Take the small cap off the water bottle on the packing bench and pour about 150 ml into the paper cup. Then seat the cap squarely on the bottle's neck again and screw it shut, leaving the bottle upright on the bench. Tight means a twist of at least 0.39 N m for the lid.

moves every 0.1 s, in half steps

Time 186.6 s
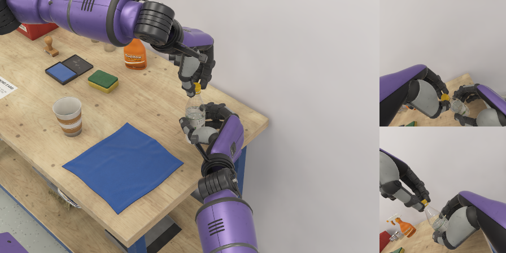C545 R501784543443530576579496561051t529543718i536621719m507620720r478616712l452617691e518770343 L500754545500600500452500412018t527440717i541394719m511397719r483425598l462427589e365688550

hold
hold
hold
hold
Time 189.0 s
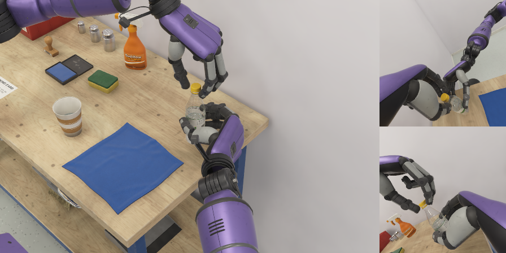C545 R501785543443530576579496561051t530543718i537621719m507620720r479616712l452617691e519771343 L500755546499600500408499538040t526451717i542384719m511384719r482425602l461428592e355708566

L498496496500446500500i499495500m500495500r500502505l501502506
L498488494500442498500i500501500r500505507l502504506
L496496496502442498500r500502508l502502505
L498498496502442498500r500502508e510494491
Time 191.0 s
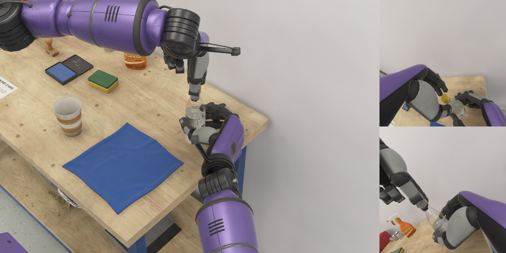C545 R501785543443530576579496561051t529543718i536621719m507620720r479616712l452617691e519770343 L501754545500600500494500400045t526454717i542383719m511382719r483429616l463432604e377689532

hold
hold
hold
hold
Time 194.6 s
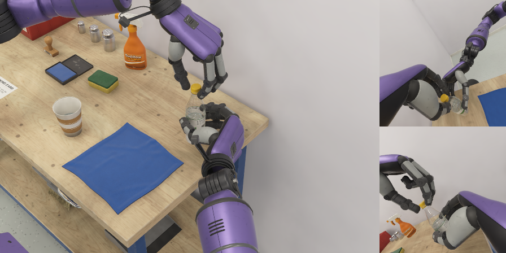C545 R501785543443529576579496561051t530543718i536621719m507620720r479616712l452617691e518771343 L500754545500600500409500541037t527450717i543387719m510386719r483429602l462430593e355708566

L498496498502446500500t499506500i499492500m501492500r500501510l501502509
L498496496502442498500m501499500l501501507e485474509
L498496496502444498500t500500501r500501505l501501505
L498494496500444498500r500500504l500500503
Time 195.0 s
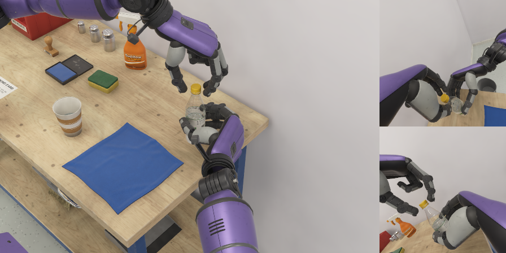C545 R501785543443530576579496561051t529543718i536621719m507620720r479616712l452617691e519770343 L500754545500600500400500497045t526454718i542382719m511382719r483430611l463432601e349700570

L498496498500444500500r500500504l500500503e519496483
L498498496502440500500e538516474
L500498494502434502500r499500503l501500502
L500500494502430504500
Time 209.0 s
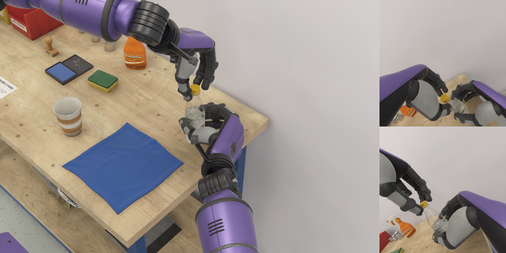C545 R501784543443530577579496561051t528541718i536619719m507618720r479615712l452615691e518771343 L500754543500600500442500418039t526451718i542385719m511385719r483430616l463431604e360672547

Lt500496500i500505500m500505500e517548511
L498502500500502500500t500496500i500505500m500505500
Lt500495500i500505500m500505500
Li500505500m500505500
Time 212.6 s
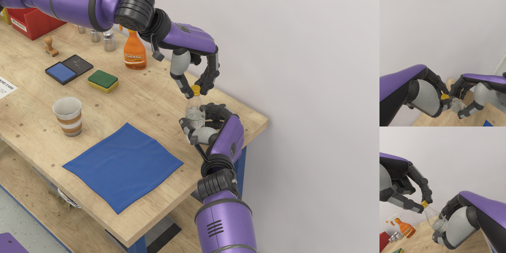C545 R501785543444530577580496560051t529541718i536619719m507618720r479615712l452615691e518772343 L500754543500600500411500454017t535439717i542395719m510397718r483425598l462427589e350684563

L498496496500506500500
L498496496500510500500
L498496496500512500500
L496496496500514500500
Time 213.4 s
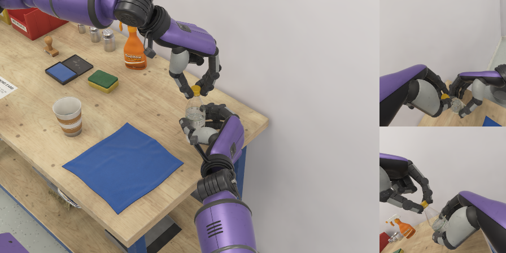C545 R502784543444530577580496560051t529541718i536619719m507618720r479615712l452615691e518772343 L500754543500600500406500467016t538438716i541394720m510398717r483425598l462427589e349687566

hold
L498496496500504500500
hold
hold
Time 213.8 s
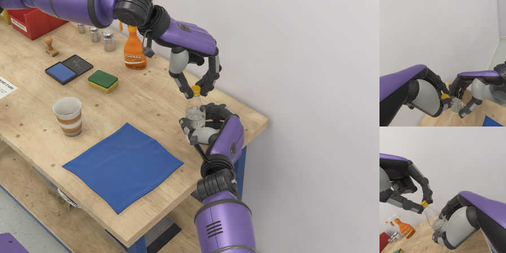C545 R502784542444529577580496560051t529541718i536619719m507618720r479615712l452615691e518772343 L500754543500600500405500468015t539438716i541394720m510398717r483425598l462427589e348688566

hold
hold
hold
hold
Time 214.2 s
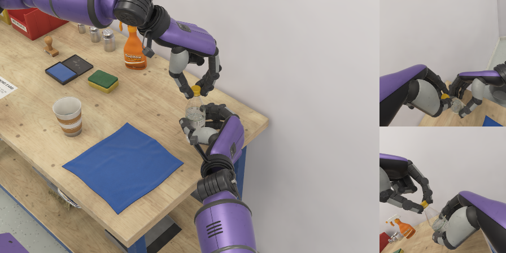C545 R502784542444529577580496560051t529541718i536619719m507618720r479615712l452615691e518772343 L500754543500600500405500468015t539438716i541394720m510398717r483425598l462427589e348688566

hold
L496496496500504500500
L496496494500506500500
L496496494500508500500
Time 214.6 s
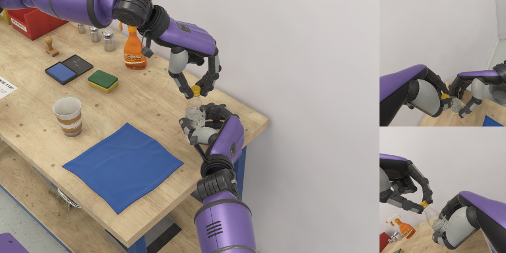C545 R501784542444529577580496560051t529541718i536619719m507618720r479615712l452615691e518772343 L500754543501600500405501470015t539438716i541394720m510398717r483425598l462427589e348688567

L498496494500512502500e514520495
L498496496500514502500
L498496494498514500500
L496498496498512500500
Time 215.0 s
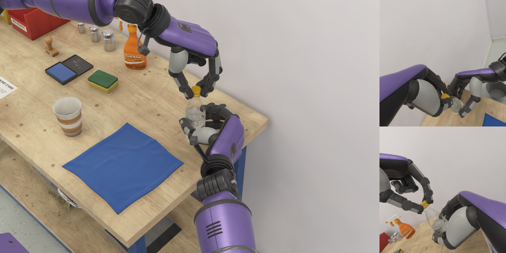C545 R502784542444529578580495560051t529541718i536619719m507618720r479615712l452615691e517773343 L500754543500600500403500478015t541437716i541394720m510399717r483425598l462427589e348689567

L496496496500512500500
hold
L496496494500506500500
hold
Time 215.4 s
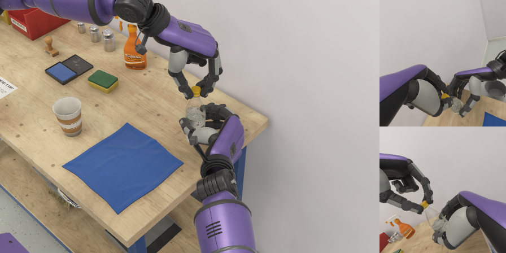C545 R502784542444530578580495559051t529541718i536619719m507618720r479615712l452615691e517773343 L500754543501600501402501481014t542437716i541393720m510400717r483425598l462427589e347690568

hold
Lt490462485i496524492r499499499
hold
hold
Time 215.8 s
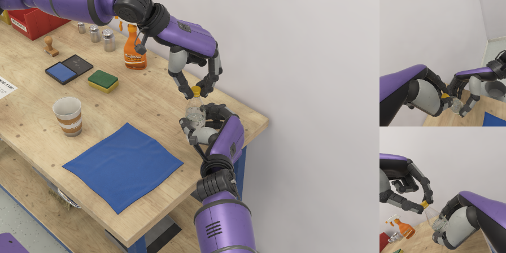C545 R502784542444530578580495559051t529541718i536619719m507618720r479615712l452615691e517773343 L500754543501600501402501481014t542437716i541393720m510399717r482425598l462427589e347690568

hold
hold
hold
hold
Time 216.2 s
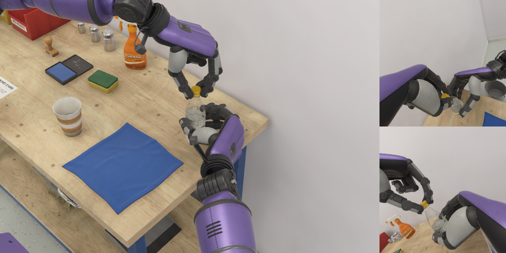C545 R502784542444530577580495560051t529541718i536619719m507618720r479615712l452615691e517772343 L500754543501600501402501481014t542437716i541393720m510399717r482425598l462427589e347690568

hold
hold
L496496496498506502500
hold
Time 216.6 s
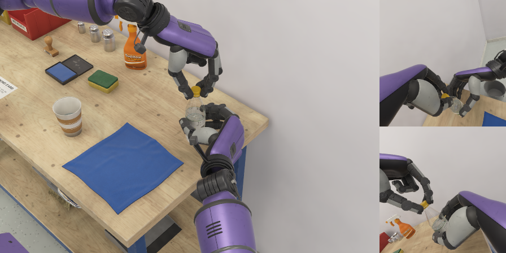C545 R502784542444530578580495560051t529541718i536619719m507618720r479615712l452615691e517772343 L500754543500600500402500483014t542436716i541393720m510400717r482425598l462427589e347691568

L498498496500508500500
L496496494500512500500
L496496494500514502500
L496498496500514502500
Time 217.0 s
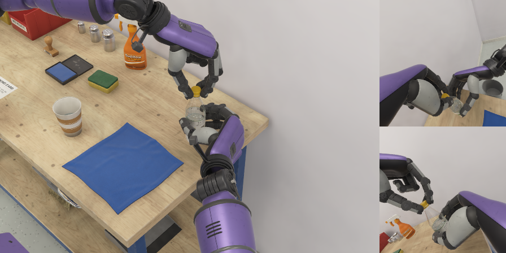C545 R502784543444530578580495559051t529541718i536618719m507618720r479614712l452615691e517773343 L500754543500600500401500489013t543436716i541392720m510400717r482425598l462427589e347692569

L496498494500512500500
L496496494500510500500
hold
L496498496498504502500
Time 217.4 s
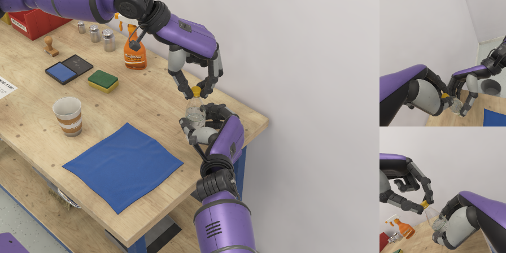C545 R502784542444530578580495559051t529540718i536618719m507617719r479614712l452615691e517773343 L500754542501600500400501493013t544436716i541392720m510400716r482425598l462427589e347694569

hold
hold
L496498496500504502500
hold
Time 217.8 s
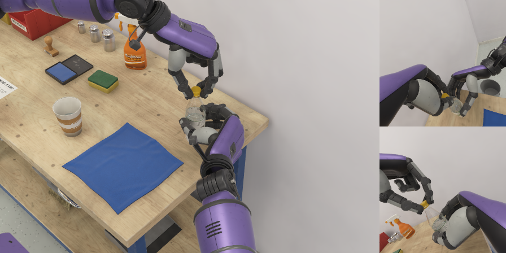C545 R502784542444530578580495559051t529541718i536618719m507617719r479614712l452615691e517773343 L500754542501600500400501494013t544436716i541392720m510401716r482425598l462427589e347694569

hold
hold
hold
L496496494500504502500
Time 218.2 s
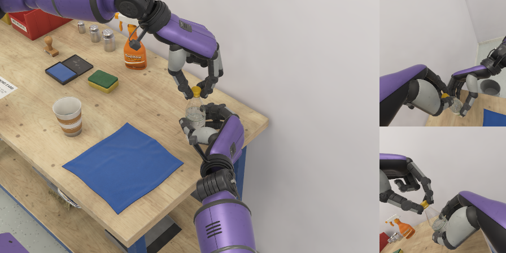C545 R502784542444530578580495559051t529541718i536618719m507617719r479614712l452615691e517773343 L500754542501600500400501494013t544436716i541392720m510401716r482425598l462427589e347694569

L496496494500506502500
L494498492500508502500
L494498492500510502500
hold
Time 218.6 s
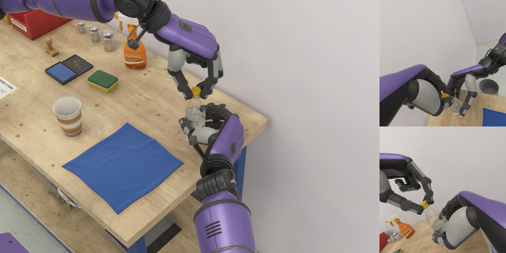C545 R502784542445530578580495559051t529540718i536618719m507617719r479614712l452615691e517773343 L500754542501600500400501498013t544436716i541392720m510401716r482425598l462427589e347695569

L496498494500506502500
L496498494500506502500
hold
hold
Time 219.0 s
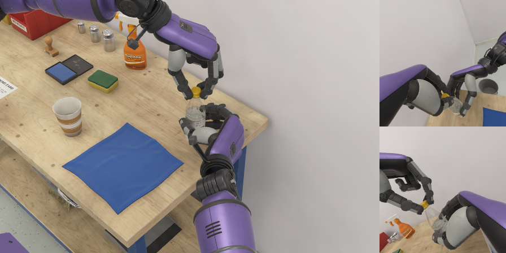C545 R502784542445530578580495559051t529540718i536617719m507617719r479614712l452615691e517773343 L500754542501600500400501499013t544436716i541392720m510401716r482425598l462427589e347695569

hold
hold
Lt486463485i497526491m500513494
hold
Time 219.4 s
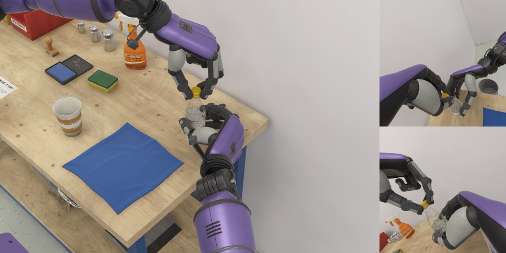C545 R502784542445530578580495559051t529540718i536617719m507617719r479614712l452615691e517773343 L500754542501600500400501499012t544435716i542393720m510401716r482425598l462427589e347695569

Lt494473490i497520494m500510496
L496496494500500500500t496491497i498506498m500504498l500500501
L496496494498496500500t500501500i498499500m500499500l500500501
L496498494498490502500t499503500i499497500m500498500l501500500e515504487
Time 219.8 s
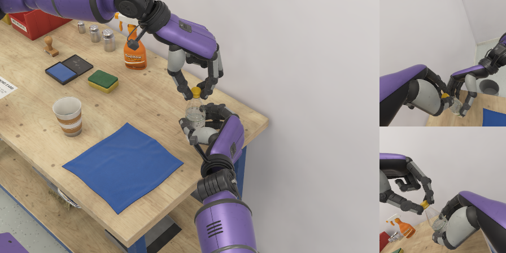C545 R501784542444530577580495560051t529540718i536618719m507617719r479614712l452615691e518772343 L500754542501600500400501496015t546437716i542390721m509400717r482425598l461427589e347695570

Rt502547486 L496498496500484502500t499504500i499497500m501497500l501500500
R494504500t500530493i500492498m500497499r499508501l499509502 L496496494502484502500t499504500i499496500m501496500
Rt498495499i500517501m500513500r500518502l499526503 L498496494500486502500t491515501i499490499m501485501r501504505l501503504
Rt497471500i500527502m500535500r500539501l499539499 L496490496500492500500t487522501i499482498m501476501r501505507l501502504
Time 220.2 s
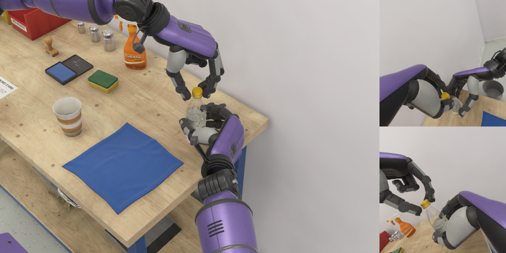C545 R501785542443530577579496561058t529541718i537626719m507626719r478627713l451634694e518771343 L500754541500600499401500484035t540447717i541382720m510389717r483427601l461429591e347691568

R496504502t497464500i500530501m500533500l500529498 L494478498500496500500t486523501i500478497m501471501r500501509l501503510
Rt498470499i500524499m500525499l502514497 L490460503t491515501i500488499m501481501r500501506l501502507
Rt500490499i500512499m500508500r500507499l501505499 L484444501t494507501i501498501m500495501l501501504e509490489
R498496496t500499500i500504499m500501500l500504499 L474432502i501504501m500503501r500500503l501500503e502480492
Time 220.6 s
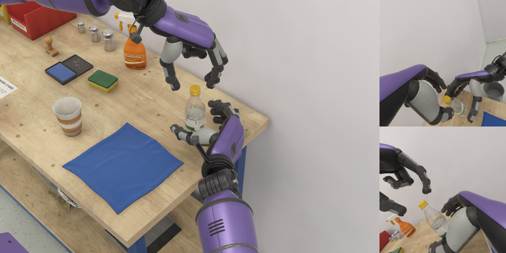C545 R501785543443530576579496561123t526507717i537655720m507656719r478655713l452657691e519770343 L498745542501600500401501483073t528466718i541367719m511367719r483429608l462431599e346687568

R498496494t500502500 L466428504t498500500r499499505l501500503
R503496486 L462436504i500502500r500500504l501501504
R513496477 L462450506r500500504l500500503
R526494464 L470466504r500501503l501500502
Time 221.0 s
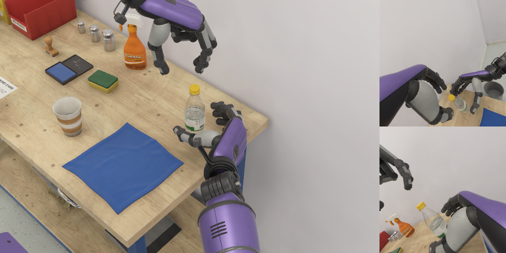C545 R504785539443530576580497561120t526509717i537655719m507655719r478656712l452658691e519769340 L490732543502600500402502483070t527466718i542370719m511369719r483429614l462432603e339680570

R531490452 L478480501
R539484444 L488492501500500504500l501500501
R539480442
R535476446
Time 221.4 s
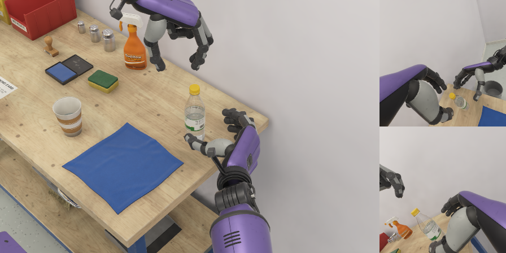C545 R513781527443530577580496560120t526509717i537655719m507655719r478656712l452658691e521759329 L488730544501600500401501483070t527466718i542370719m511369719r483429615l463432604e338679571

R529472454
R518474465
R509480475
R499490488
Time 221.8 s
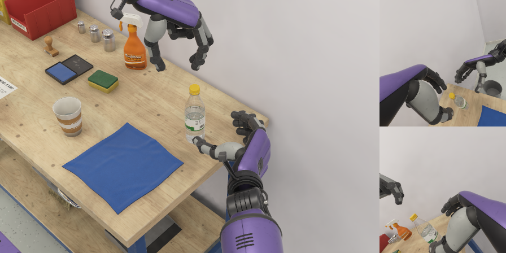C545 R518776521443530577580496560120t526509717i537655719m507655719r478656712l452658691e522747322 L488730544500600500401500483070t527466718i542370719m511369719r483429615l463432604e338679570

R496496496
hold
hold
hold
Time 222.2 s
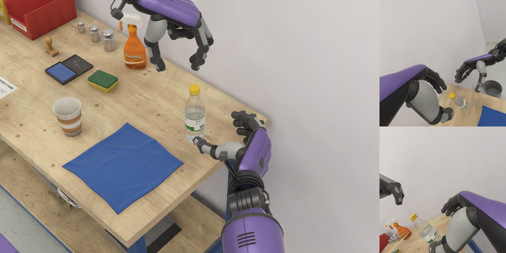C545 R518776520443530576579497561120t526509717i537655719m507655719r478656712l452658691e522744322 L488731544500600500401500483070t527466718i542370719m511369719r483429615l463432604e338679570

hold
hold
hold
R492500500
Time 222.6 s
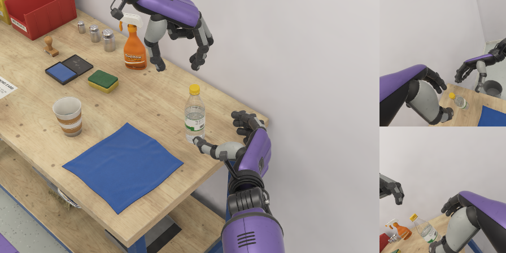C545 R518776521443530576579497561120t526509717i537655719m507655719r478656712l452658691e522744322 L488731544500600500401500483070t527466718i542370719m511369719r483429615l463432604e338679570

R490500501
hold
hold
hold
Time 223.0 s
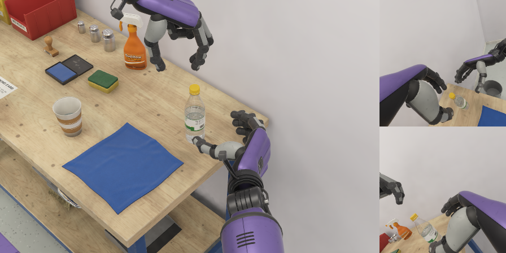C545 R518776521443530576579497561120t526509717i537655719m507655719r478656712l452658691e522745322 L488731544500600500401500483070t527466718i542370719m511369719r483429615l463432604e338679570

hold
hold
hold
hold
